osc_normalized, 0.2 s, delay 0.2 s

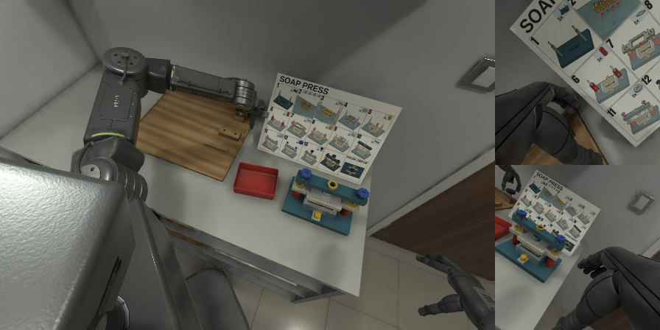R 542 -188 251, -10 26 -96, 72 68 12, 81, tips 13 -10 103, 18 89 104, 3 90 105, -11 90 102, -24 88 86. L 522 448 143, 0 -1 -100, -82 -57 1, 65, tips 13 0 105, 20 -78 105, 5 -78 105, -8 -34 56, -18 -33 50. Base. Camera 187 -57 753, 29 47 -83, 88 -47 4

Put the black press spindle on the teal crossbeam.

[0.000, 0.002, 0.000, 0.000, 0.000, 0.000, -1.00, 0.000, 0.000, 0.000, 0.000, 0.000, 0.000, 0.000, 0.000, 0.000, 0.000, 0.000, 0.000, 0.000, 0.000, 0.000, 0.017, 0.253, -0.055, 0.003, 0.001, 0.032, -0.63, 0.000, 0.000, 0.000, 0.000, 0.000, 0.000, 0.000, 0.000, 0.000, 0.000, 0.000, 0.000, 0.000, 0.000, 0.000, 0.000, 0.000, 0.000]
